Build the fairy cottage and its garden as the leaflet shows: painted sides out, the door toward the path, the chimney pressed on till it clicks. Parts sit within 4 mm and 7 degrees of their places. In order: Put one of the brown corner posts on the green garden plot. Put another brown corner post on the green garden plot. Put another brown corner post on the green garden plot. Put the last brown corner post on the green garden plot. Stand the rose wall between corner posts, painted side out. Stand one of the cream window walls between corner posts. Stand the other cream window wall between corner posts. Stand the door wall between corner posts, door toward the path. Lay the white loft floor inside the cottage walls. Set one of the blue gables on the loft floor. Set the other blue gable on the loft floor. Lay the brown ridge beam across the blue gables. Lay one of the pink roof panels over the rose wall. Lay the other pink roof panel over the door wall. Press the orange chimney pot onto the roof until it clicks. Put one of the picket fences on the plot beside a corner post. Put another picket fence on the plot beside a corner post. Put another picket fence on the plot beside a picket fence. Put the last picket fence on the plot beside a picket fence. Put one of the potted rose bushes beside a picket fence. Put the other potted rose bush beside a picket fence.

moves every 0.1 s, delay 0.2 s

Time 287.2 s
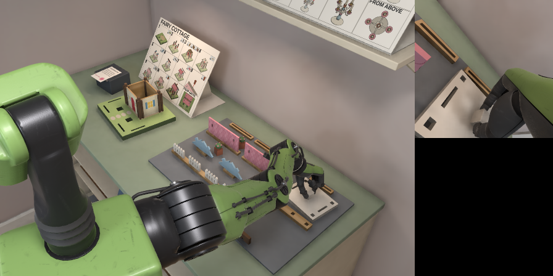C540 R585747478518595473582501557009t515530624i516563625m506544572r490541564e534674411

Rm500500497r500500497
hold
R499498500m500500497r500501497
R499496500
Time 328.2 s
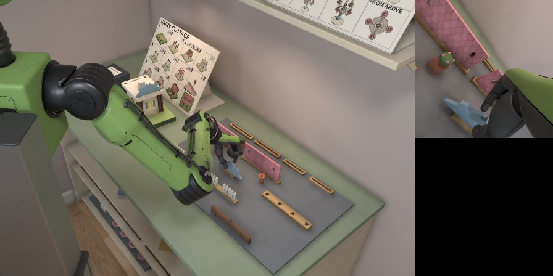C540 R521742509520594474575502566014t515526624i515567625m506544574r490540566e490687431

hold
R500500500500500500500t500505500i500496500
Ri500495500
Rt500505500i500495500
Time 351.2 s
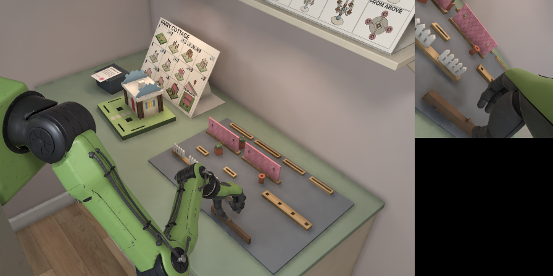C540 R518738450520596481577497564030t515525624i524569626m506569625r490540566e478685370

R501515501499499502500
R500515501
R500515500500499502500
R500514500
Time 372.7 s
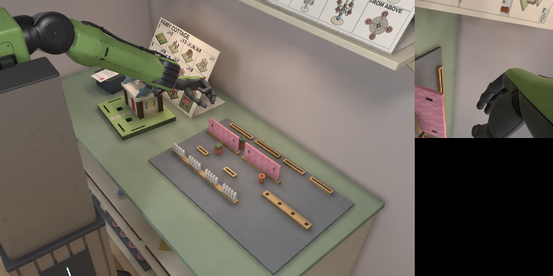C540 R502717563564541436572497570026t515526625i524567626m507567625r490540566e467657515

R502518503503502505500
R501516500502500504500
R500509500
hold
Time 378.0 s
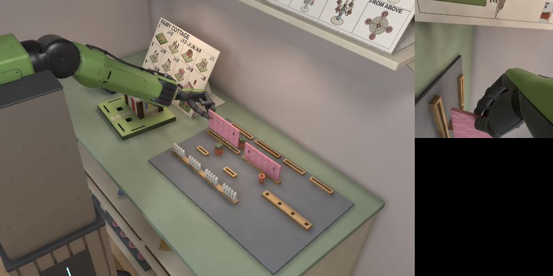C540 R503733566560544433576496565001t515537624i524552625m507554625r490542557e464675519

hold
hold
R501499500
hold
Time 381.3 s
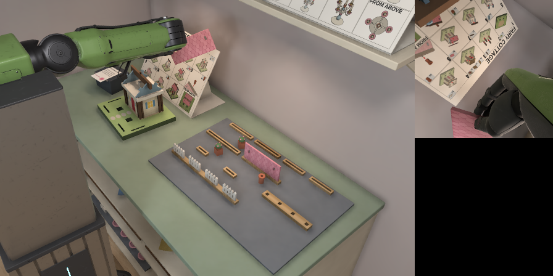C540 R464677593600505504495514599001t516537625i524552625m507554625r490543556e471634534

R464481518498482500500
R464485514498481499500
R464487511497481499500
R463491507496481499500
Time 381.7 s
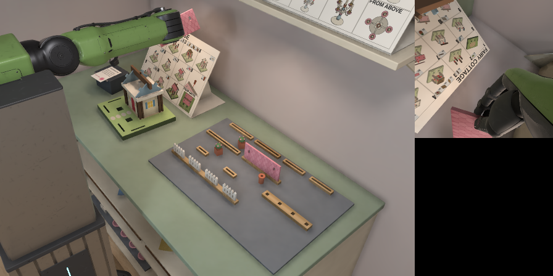C540 R450667604596508528471514595001t516537625i524552625m507554625r490543556e470629537

R464494503496482499500
R464496499496482498500
R464497497496482498500
R464499496495482498500
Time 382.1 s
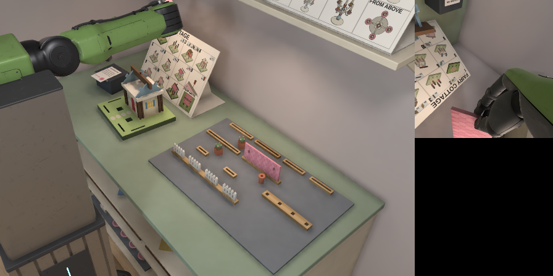C540 R434663608585508552447520583001t516537625i524552625m507554625r490543556e469624538

R465499496495482497500
R467501495495482497500e505516495
R468502494496482497500e508533490
R470504494496483498500e501503500
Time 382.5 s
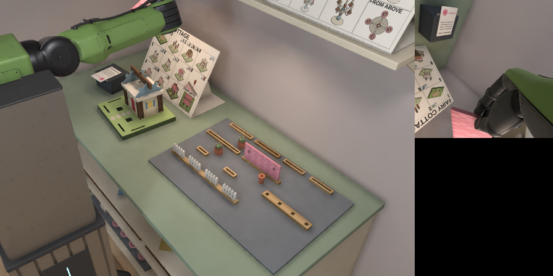C540 R419662608569510572428527564001t516537625i524552625m507554625r490543556e468623539

R472505495496484498500e491468510
R470508495495483497500e488463512
R470512495494483497500
R477517500493484497500
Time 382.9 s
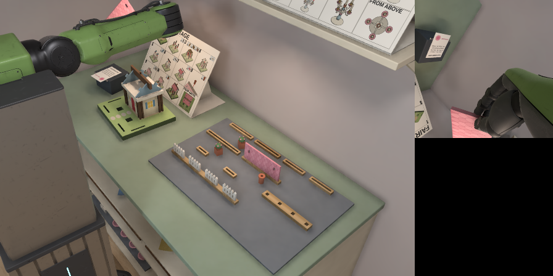C540 R406664606549512586416533543001t516537625i524552625m507554625r490543556e468623539

R486522508492486497500
R495526515492489498500
R501528519492492498500
R503521514494495499500
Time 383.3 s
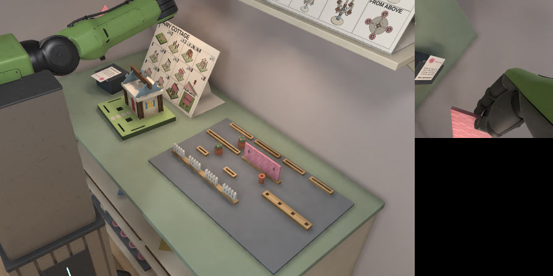C540 R395671606529519594411540519001t516537625i524552625m507554625r490543556e464615542

R502509506
R501501501499499500500
R500499499
hold
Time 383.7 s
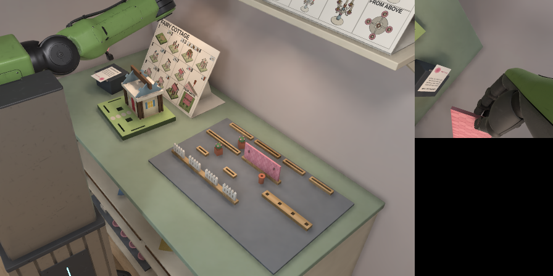C540 R395680612522527594410543509001t516537625i524552625m507554625r490543556e463614543

hold
hold
hold
B498500502
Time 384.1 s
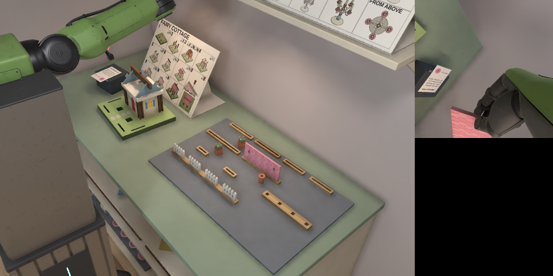C540 R396680612521527594410543508001t516537625i524552625m507554625r490543556e463614543

B488500509
B473500520
B458499532
R502496495 B449498539
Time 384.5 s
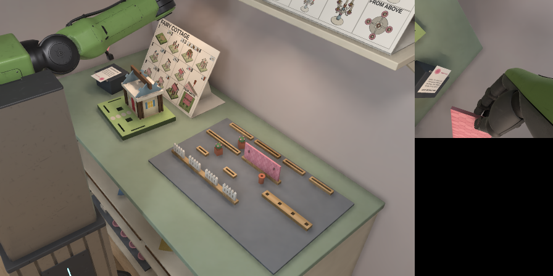C540 R395680611521527594410543507001t516537625i524552625m507554625r490543556e463614542

B447498540
B452498536
B463499528
B479500515
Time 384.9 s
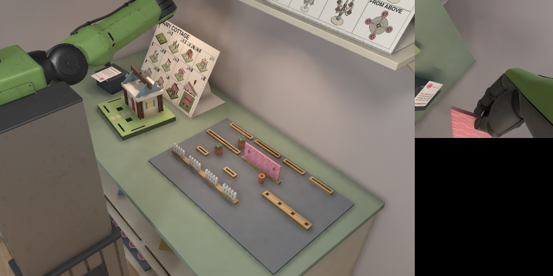C540 R390679595511527596410543498001t516537625i524552625m507554625r490543556e464613535

R498502503
hold
hold
hold
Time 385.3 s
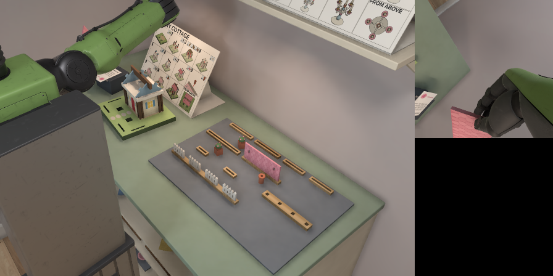C540 R388679587505527596410543493001t516537625i524552625m507554625r490543556e466613531

hold
hold
R500495500e500496500
R499488501e500488500
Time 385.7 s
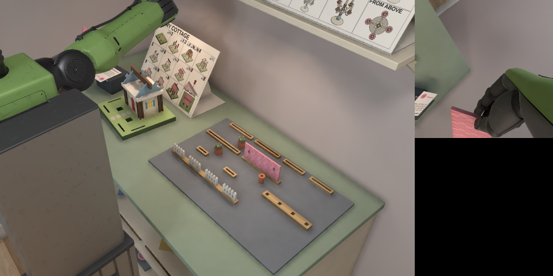C540 R388679588506527596410543493001t516537625i524552625m507554625r490543556e465613531

R499480500t504519493e500481500
R500474499e500477500
R501471498e500476500
R501474499e500477500
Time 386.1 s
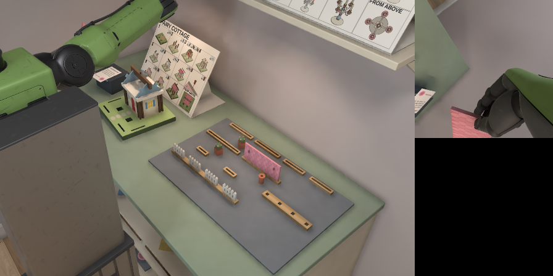C540 R387675588506527596410543493001t516537625i524552625m507554625r490543556e465608531

R501476500e500478500
R501476500e500478500
R501477500e501479500
R501483499e502482499
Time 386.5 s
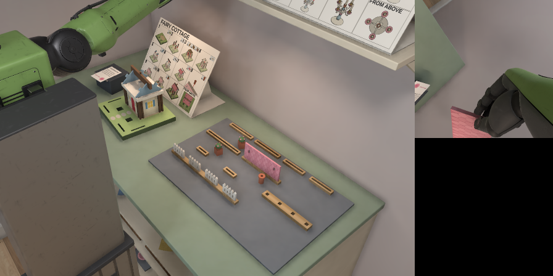C540 R387664588506526596410543494001t516537625i524552625m507554625r490543556e465598531

R501492499e502491499
hold
hold
hold
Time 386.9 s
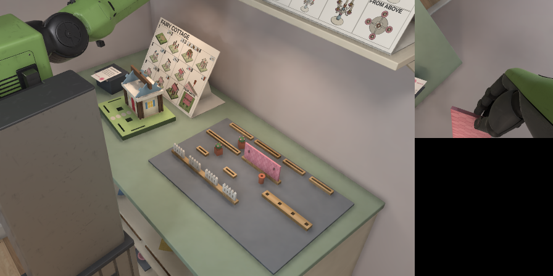C540 R388657588506527596410543493001t516537625i524552625m507554625r490543556e465591531

hold
R499492499502501500500
R500487501504502500500
R504495511504499498500
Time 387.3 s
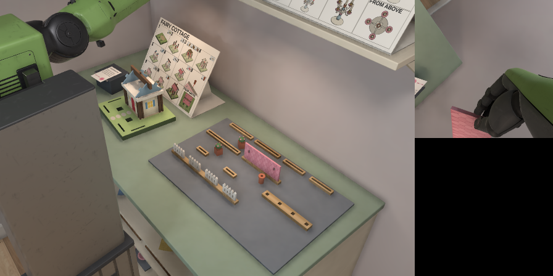C540 R388657588506527596410543493001t516537625i524552625m507554625r490543556e465591531

R510509521502496496500
R516519526500493494500
R519525526500492493500
R521527524499491493500
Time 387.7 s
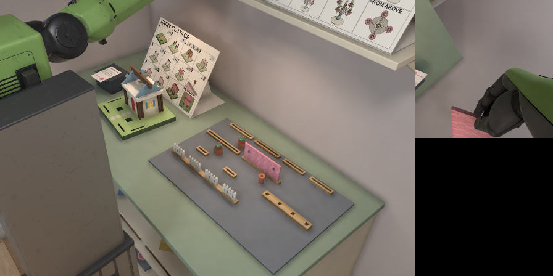C540 R389656592505523597411546494001t516537625i524552625m507554625r490543556e467593530

R523528521499491493500
R526526519499491494500
R529527516499491494500
R532527513500491495500
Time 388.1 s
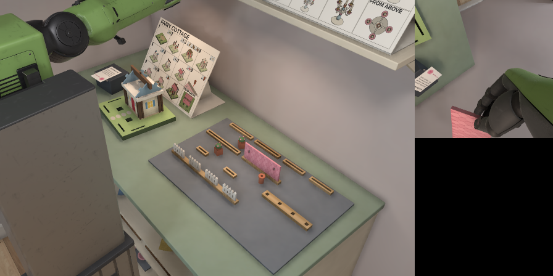C540 R398667603495524597418555482001t516537625i524552625m507554625r490543556e471600528

R533526510500491495500
R535526507500491495500
R537525504500491496500
R539524501500491497500
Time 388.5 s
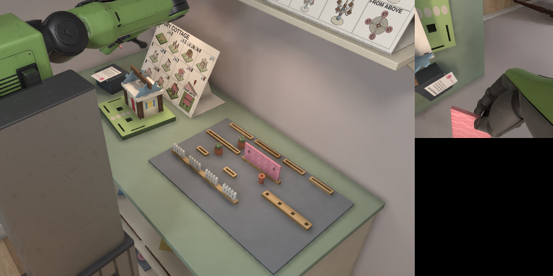C540 R411679609484525595426560472001t516537625i524552625m507554625r490543556e474608525

R541523498500491497500
R543522494501491497500
R544521491501491497500
R545520487502492497500
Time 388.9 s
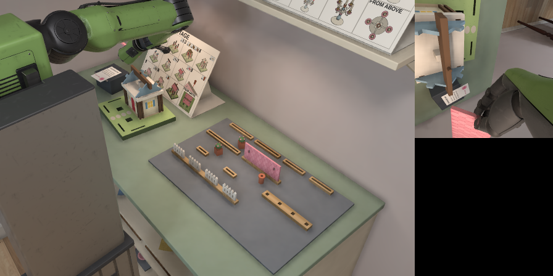C540 R427689609472526592434564462001t516537625i524552625m507554625r490543556e477614522

R546519483502492498500
R545519480502493498500
R541518479503495498500
R529518483503499499500
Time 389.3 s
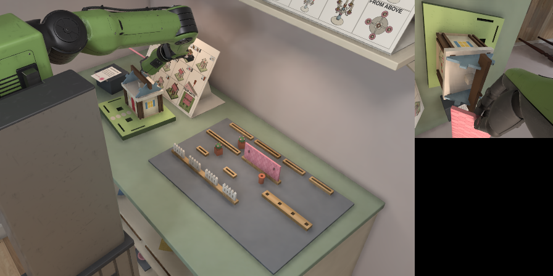C540 R446698604461525589441567455001t516537625i524552625m507554625r490543556e480621516

R517517488502503499500
R506513495501505499500
R501509498501505499500
R499505500
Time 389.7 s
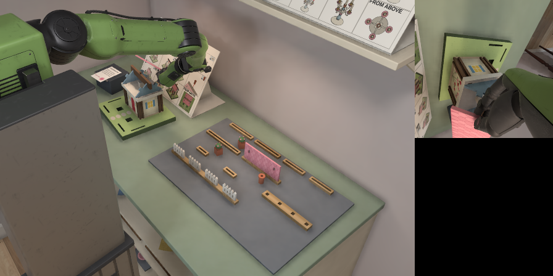C540 R459705596459523588444570456001t516537625i524552625m507554625r490543556e483627511

R499502500
hold
hold
hold
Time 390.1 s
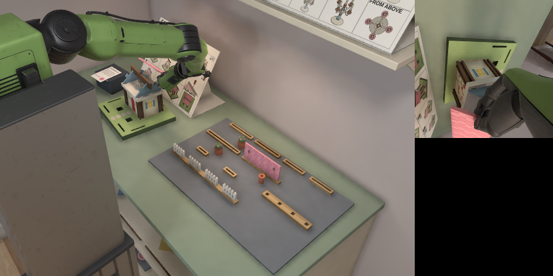C540 R459708596463522590443571459001t516537625i524552625m507554625r490543556e483629509

hold
hold
R499500500
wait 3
R498501500502500501500
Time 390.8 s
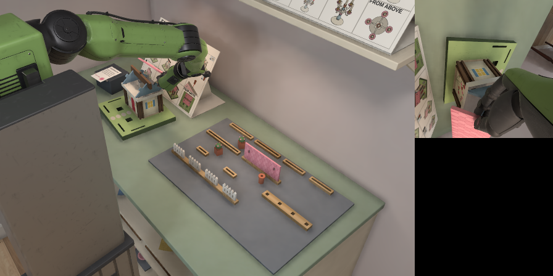C540 R459708596464523590443571459001t516537625i524552625m507554625r490543556e483629509

R496504500504500501500
R495508498503502500500
R494510497502503500500
R494510496501503499500
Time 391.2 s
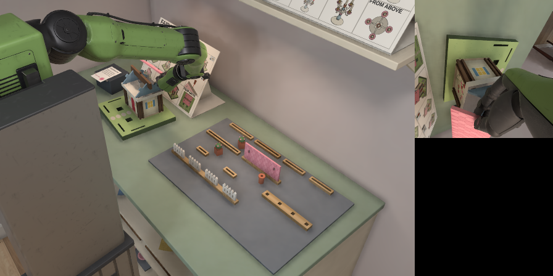C540 R458709596464519591442572462001t516537625i524552625m507554625r490543556e483631508

R494510496501503499500
R495508496500503499500
R496507497500502499500t502519492m498493496
R497504498500501499500
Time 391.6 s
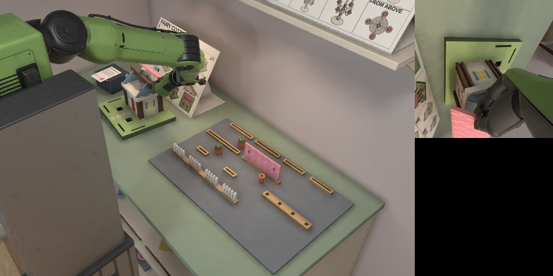C540 R456714595468518593441573466001t516537625i524552625m507554625r490543556e483634506

hold
hold
hold
hold
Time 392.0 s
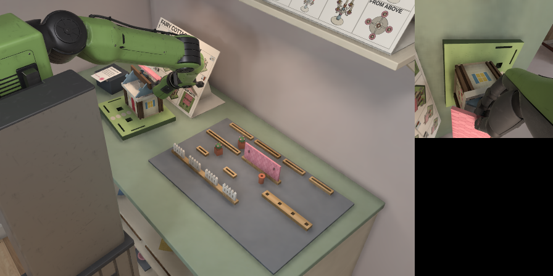C540 R455715594470519594441574467001t515537624i524552625m506554625r490543556e483635505

R501500500499501500500
R500500500
R499501499
R498502499
R497503498500501500500
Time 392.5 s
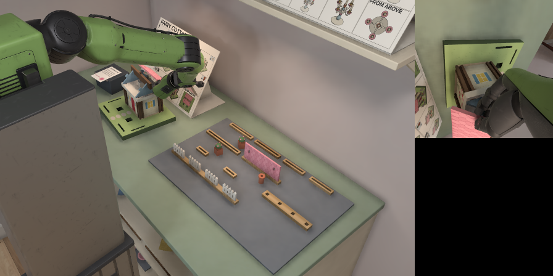C540 R455715594471519594441573466001t515537624i524552625m506554625r490543556e483635505

R497503498
R497502498
R497502498500501500500
R497503498
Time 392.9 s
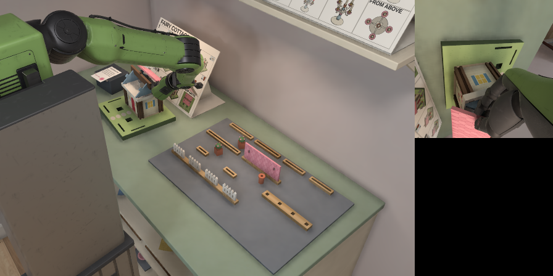C540 R454716593472519594441573467001t515537624i524552625m506554625r490543556e483636505

R497503498
R497503498501501499500
hold
R499501499500500500500t502519493m500494498
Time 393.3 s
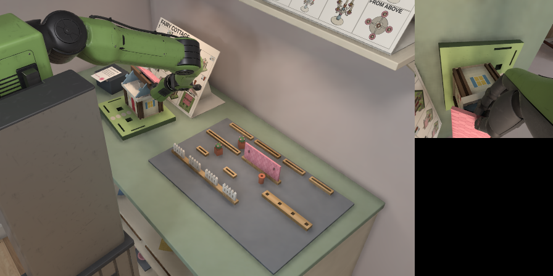C540 R453717593473519594440573468001t515537624i524552625m506554625r490543556e483637504

hold
hold
hold
hold
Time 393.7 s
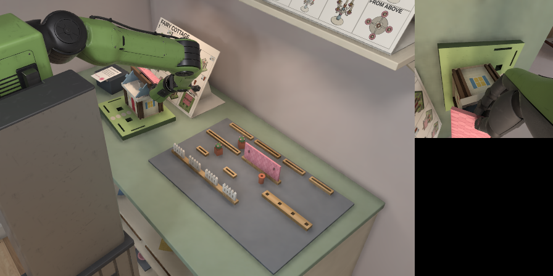C540 R453718592473519594440574468001t515537624i524552625m506554625r490543556e483637503

hold
R501500501
hold
hold
hold
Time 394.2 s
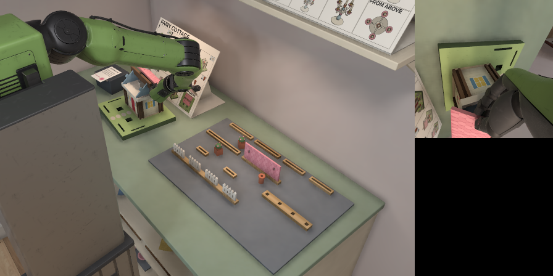C540 R453718592473519594441574468001t515537624i524552625m506554625r490543556e483637503

R502498501
R503496502500499500500
R504495502
R504495502500499501500
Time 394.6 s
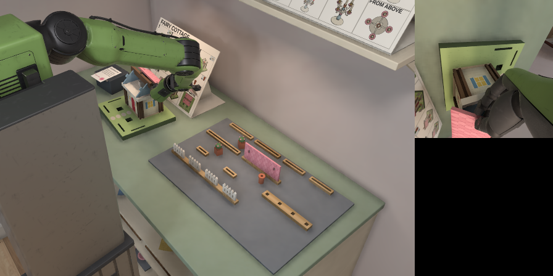C540 R454717593473519594441574468001t515537624i524552625m506554625r490543556e483637504

hold
hold
hold
hold
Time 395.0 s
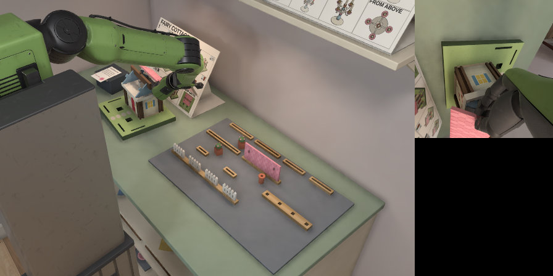C540 R455716593472519594440573467001t515537624i524552625m506554625r490543556e483636504

hold
hold
Ri497489496m500493496
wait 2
R500498500500499500500
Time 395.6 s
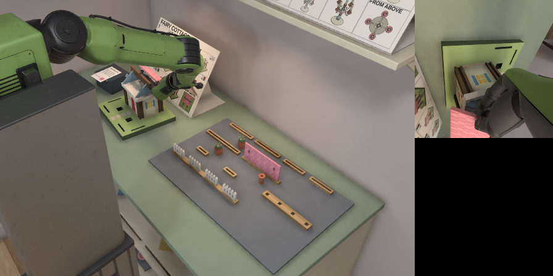C540 R455716593472519594440573467001t515537624i523552626m506554625r490543556e483636504

R500496500500498501500
R500495501500497502500
R500495501500497502500
hold
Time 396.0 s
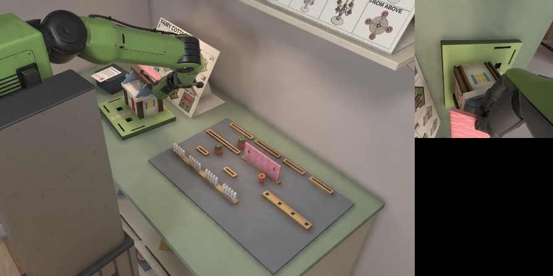C540 R455715593470519593440573466001t515537624i523552626m507554625r490543556e483635505

hold
hold
R500501499
R500504499e500504499
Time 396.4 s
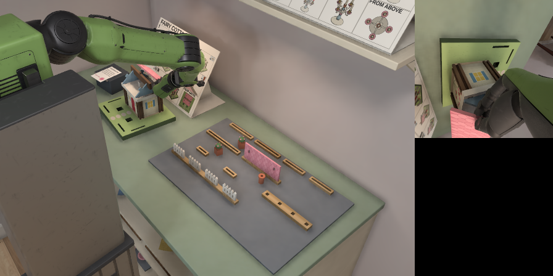C540 R455714594467519593440572464001t515537624i523552626m507554625r490543556e483635506

R500505500e500506500
hold
hold
hold
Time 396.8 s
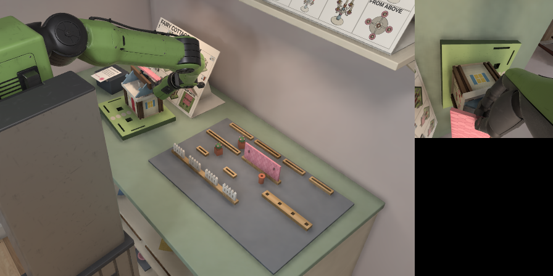C540 R455716594467519593440572464001t515537624i523552626m507554625r490543556e483636505

R499500499
hold
hold
R500498500
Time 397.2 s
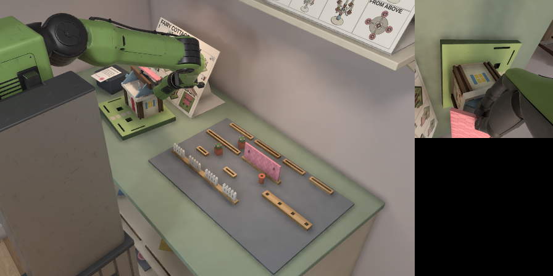C540 R455716594467519593440572464001t515537624i523552626m507554625r490543556e483636505

R500496500
R500496500
hold
hold
